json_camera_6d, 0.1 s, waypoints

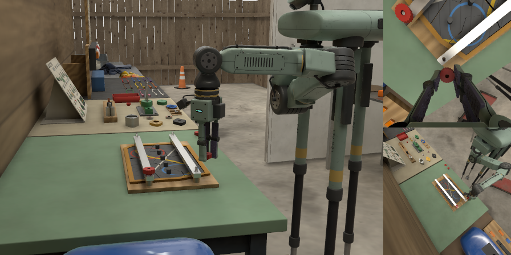R 39 67 1185, 0 97 23, 48 -20 86, 28. Base. Camera 428, 0 -97 -22
{"arm": {"position": [0.039, 0.067, 1.185], "rotation": [-0.879, -0.108, 0.465, 0.477, -0.198, 0.856], "gripper": 0.028}, "base": [0.000, 0.000, 0.000]}

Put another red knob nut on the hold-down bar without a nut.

{"arm": {"position": [0.032, 0.068, 1.189], "rotation": [-0.963, -0.061, 0.262, 0.269, -0.218, 0.938], "gripper": 0.021}, "base": [0.000, 0.000, 0.000]}
